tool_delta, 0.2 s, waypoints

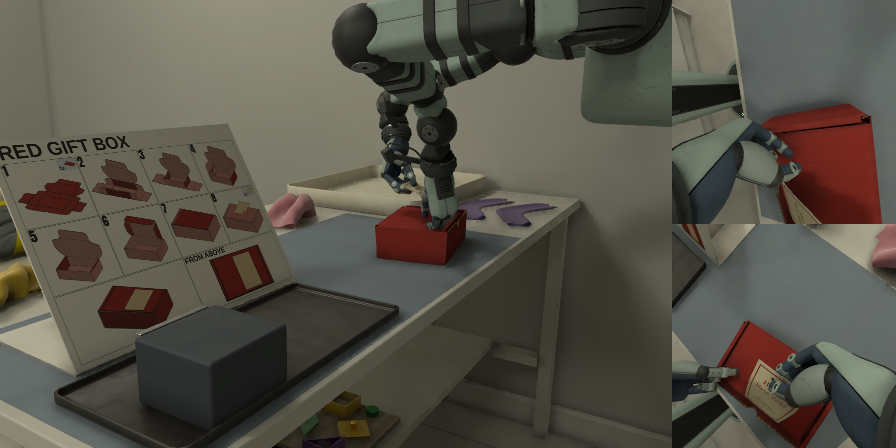R 158 213 1250, 54 48 -69, -56 82 13, 0, tips 14 35 103, 19 46 105, 5 44 104, -8 36 49. L 180 263 1153, -10 61 79, -35 -76 54, 2, tips 12 -29 104, 13 -50 105, 5 -37 63, -8 -34 56. Base. Camera 1123, 0 23 97, 100 -1 0

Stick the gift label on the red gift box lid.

R498511502499500499500t500504499i500498499m500498499r500500500 L502493503501500500514t500500500i496471501m500500500r500500500 B500500500
